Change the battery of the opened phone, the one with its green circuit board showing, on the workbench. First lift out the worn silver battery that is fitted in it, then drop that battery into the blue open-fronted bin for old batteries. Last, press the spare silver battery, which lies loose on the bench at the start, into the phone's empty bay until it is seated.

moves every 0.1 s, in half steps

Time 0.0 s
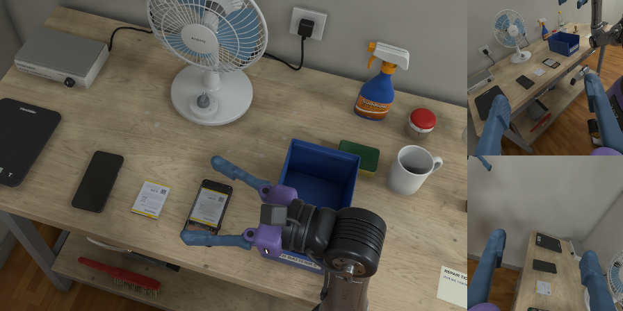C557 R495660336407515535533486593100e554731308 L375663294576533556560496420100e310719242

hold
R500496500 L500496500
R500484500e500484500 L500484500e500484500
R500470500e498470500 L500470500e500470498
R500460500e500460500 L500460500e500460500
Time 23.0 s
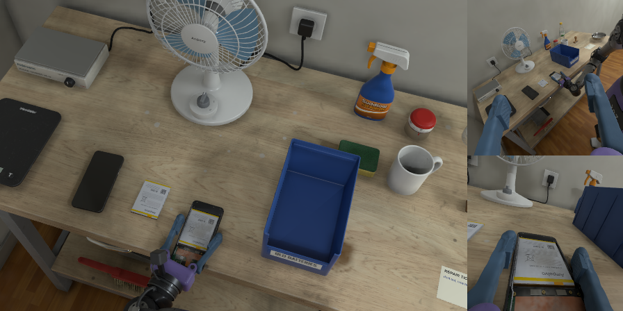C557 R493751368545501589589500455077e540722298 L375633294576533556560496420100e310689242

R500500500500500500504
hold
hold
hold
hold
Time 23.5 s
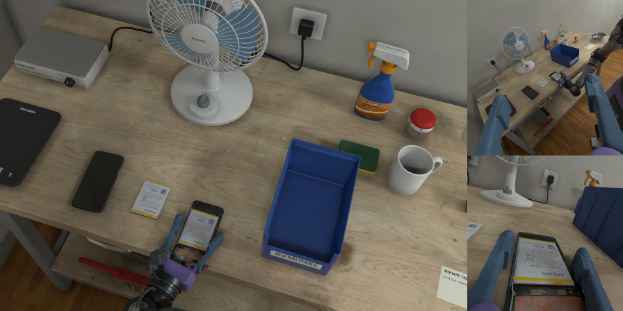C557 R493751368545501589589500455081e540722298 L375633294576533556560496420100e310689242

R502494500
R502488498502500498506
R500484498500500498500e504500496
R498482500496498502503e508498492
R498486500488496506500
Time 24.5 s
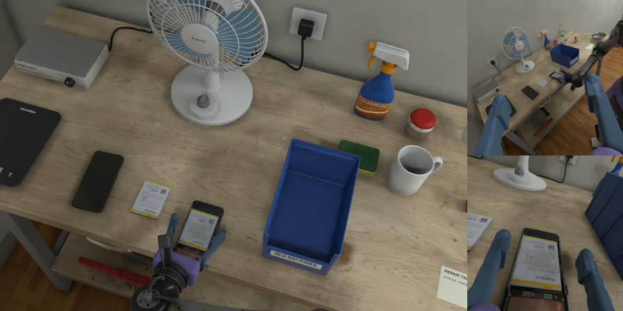C557 R492748366533532589594499466090e549713298 L375633294576533556560496420100e310689242

R496506496470488511500
R496510496476490508500
R498518496486494506500
R500522498494498504500
R500520500
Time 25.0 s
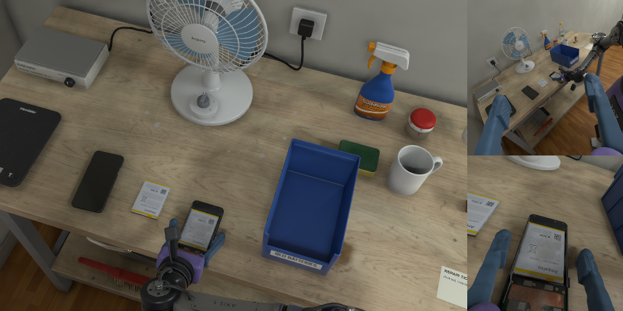C557 R492752365525547585596500472090e554708299 L375633294576533556560496420100e310689242

R500514500
hold
R500504500
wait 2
R500504500498500500490
R500504500498500500490
R500504500500500500490
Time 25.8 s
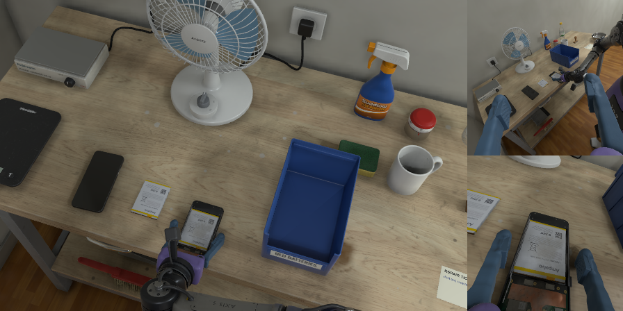C557 R492752365525547584596500472081e553708299 L375633294576533556560496420100e310689242

R500506500500500500479
hold
hold
R500502502
R500492502
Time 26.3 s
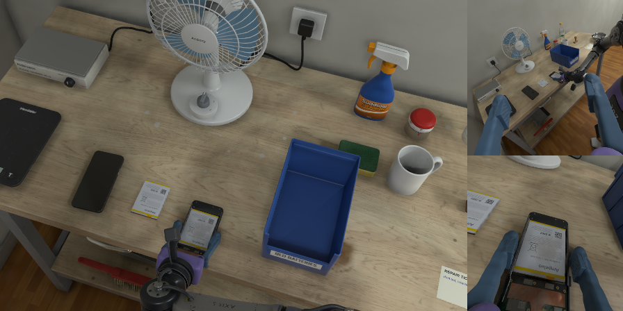C557 R492752365525547585596500472072e553708299 L375633294576533556560496420100e310689242

R504476506
R510448512504500500500
R518428516506500498500
R526416519510500496500
R535408525512500496500
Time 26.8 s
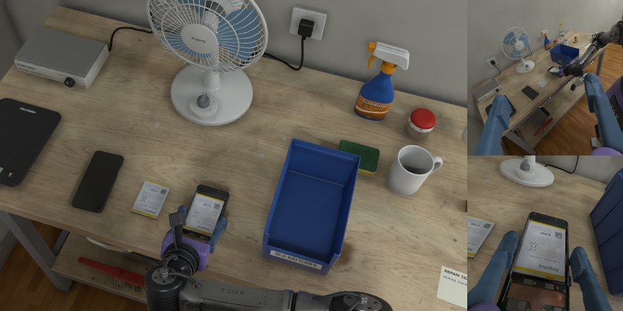C557 R496737369525543586596500472072e558699303 L375633294576533556560496420100e310689242

R539404527514500496500
R542408525514502496500
R548422521512502496500
R552438515510500496500
R558460505510500498500e487316538
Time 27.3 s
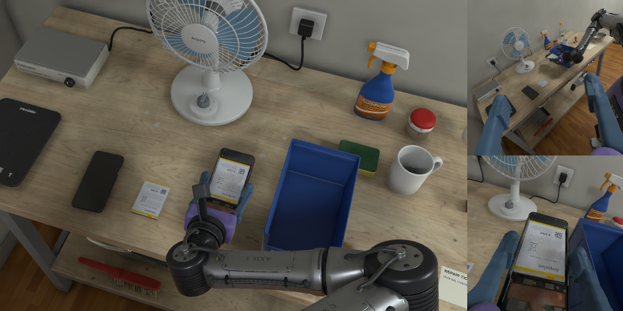C557 R508715375527532591596500472072e565663311 L375633294576533556560496420100e310689242

R568476497508500498500e470338523
R584482492506502496500
R598486488506502498500
R604488486508502498500
R600488486508502498500
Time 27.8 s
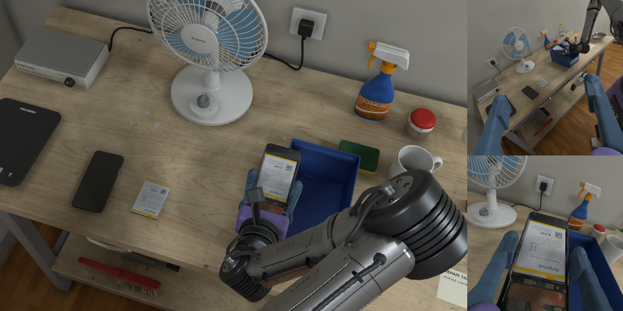C557 R532710373527525593596500472072e556626312 L375633294576533556560496420100e310689242

R586490488506502498500
R560494493504502498500
R534498495504502498500
R514498498
R504500500502502508500
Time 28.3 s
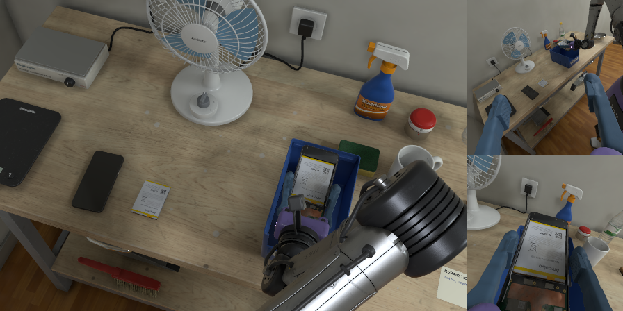C557 R547708371528521594596500471072e554620311 L375633294576533556560496420100e310689242

R500500500509506526500
R498500500515512548500
R500500500521516570500
R500500500526518582500
R500498500526518586500
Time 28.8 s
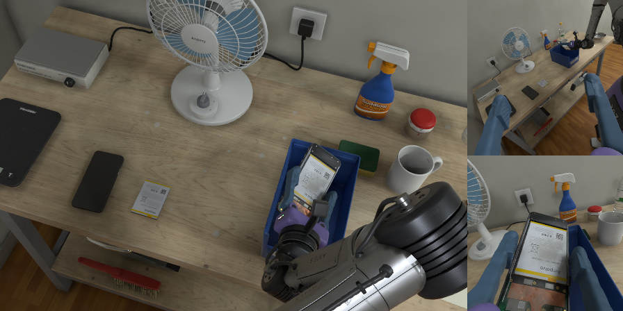C557 R547708371528521594578552465072e559623305 L375633294576533556560496420100e310689242

R498498500526518586500
R498500500528518585500
R500500500528520587500
R500498500526520586500
R500498498526520586500e508508486
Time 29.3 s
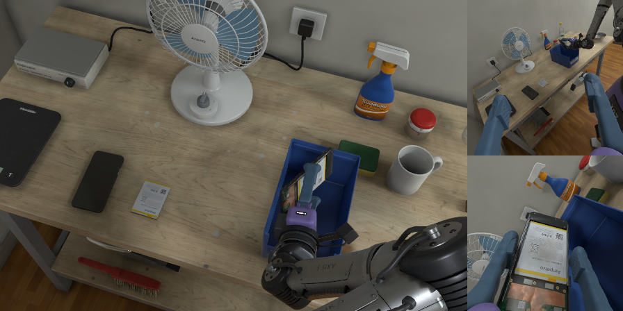C557 R547708371528521594506597477072e564627297 L375633294576533556560496420100e310689242

R500500498528518587500
R500500500528518587500
R500500500526520586500
R500498500526520586500
R500498500528518587500
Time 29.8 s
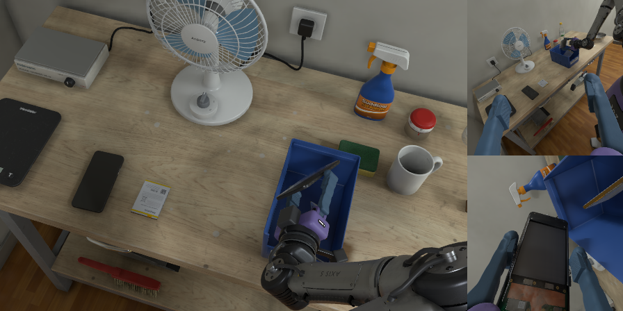C557 R547708371528521594429570506072e568631292 L375633294576533556560496420100e310689242

R500500500524516580500
R500500500517514560500
R500500500511510538500e502504498
R500500500506504518500
hold
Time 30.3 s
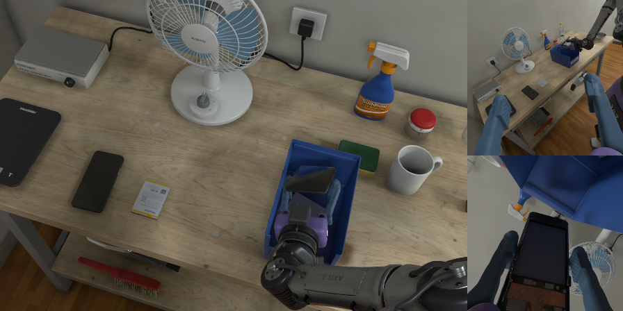C557 R547708371528521594406526522072e569633290 L375633294576533556560496420100e310689242

hold
R500500500494496480500
R500500500487490460500
R500500500481486438500
R500498500476484420500
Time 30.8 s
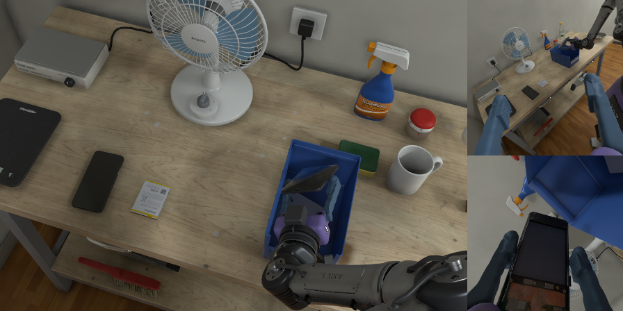C557 R547708371528521594416553513072e568631292 L375633294576533556560496420100e310689242

R500498500474482414500
R500500500474480414500
R500500500474480414500
R500500500474482414500
R498500500474482412500
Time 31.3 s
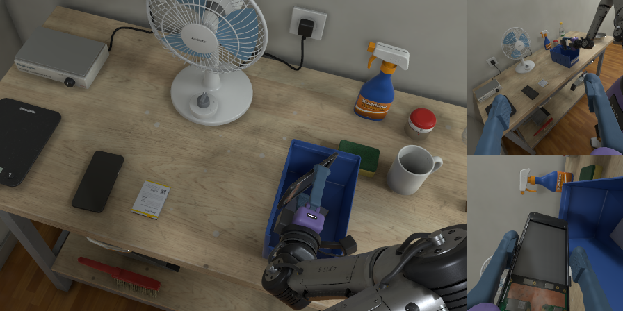C557 R547708371528521594484597483072e565627297 L375633294576533556560496420100e310689242

R498500500474480412500
R500500500472480415500
R500500500472482415500e477480528
R500500498474482412500
R500500500474480412500
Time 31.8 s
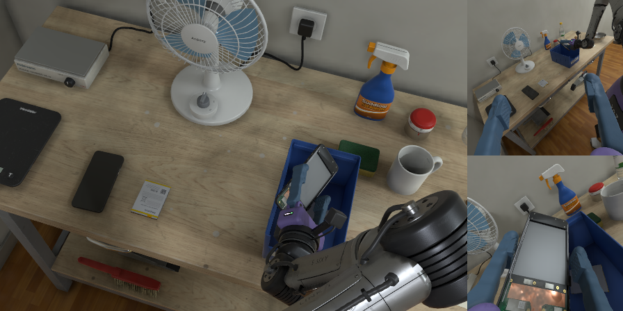C557 R547708371528521594564568465072e559623305 L375633294576533556560496420100e310689242

R500498500474480414500
R500498500474482416500
R500500500479486432500
R498500500485488452500
R484500502491494474500e486498516
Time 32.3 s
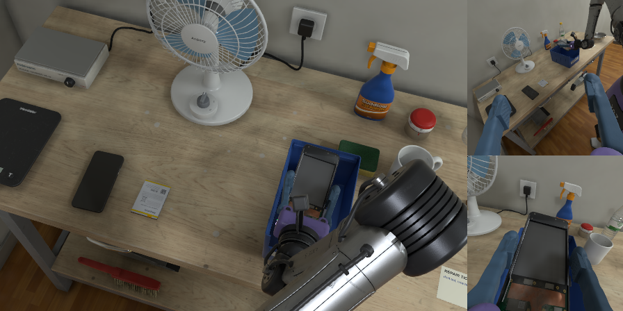C557 R546708371528521594596504471072e553620311 L375633294576533556560496420100e310689242

R464504505494498492500
R438506511494500500500
R416508514494500504500
R402510516494500504500
R400512516494498502500
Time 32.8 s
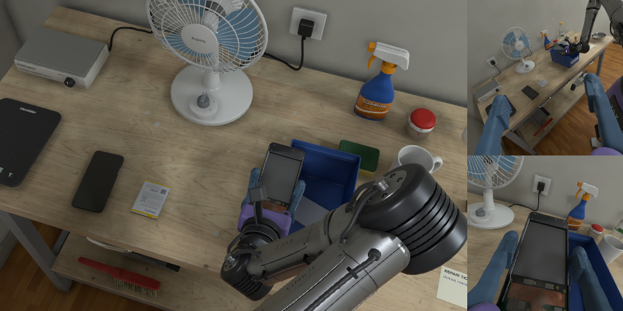C557 R528710374528526592596500471072e556629314 L375633294576533556560496420100e310689242

R414512516494498502500
R428514511494498502500
R436518509494498502500
R452530509494498502500
R464542509494500502500e507664456
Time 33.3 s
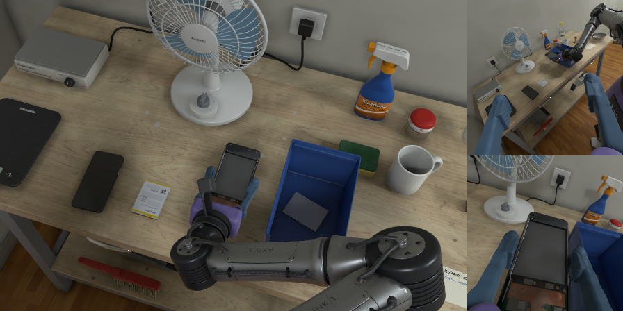C557 R508716377528533590596499471072e565667310 L375633294576533556560496420100e309689242

R462554507494498504500e485642464
R462576507490498504500
R466594505488498504500
R470598503488498504500
R474592503488500504500
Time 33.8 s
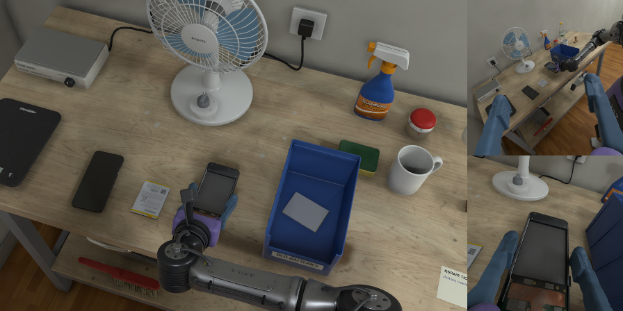C557 R499737379526543586596500471072e558699303 L375633294576533556560496420100e310689242

R482572500492500504500
R488552500496498502500
R496538498
R500526500498500500500
R500518500
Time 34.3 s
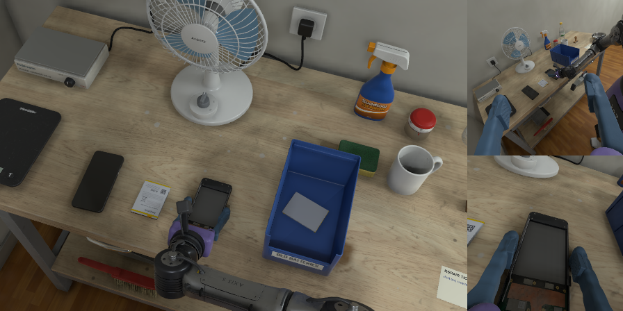C557 R496752379525547585596500471072e554707301 L375633294576533556560496420100e310689242

R500510500
R500504498
hold
hold
R500500500
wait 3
R500500500500500500515
